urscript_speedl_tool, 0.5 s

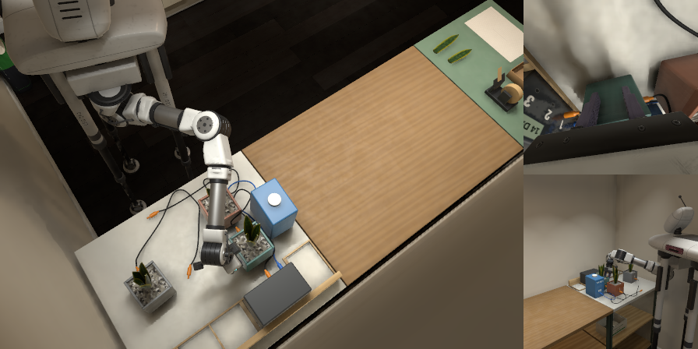R -40 1393 343, 23 95 20, -58 -3 81, 40. Base. Camera 1465, 3 91 42, 100 -4 0

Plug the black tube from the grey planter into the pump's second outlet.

speedl(in_tool([0.038, 0.011, -0.012, -0.02, 0.10, -0.13]), a=5)
rq_move(184)
set_base([0.000, 0.000, 0.000])
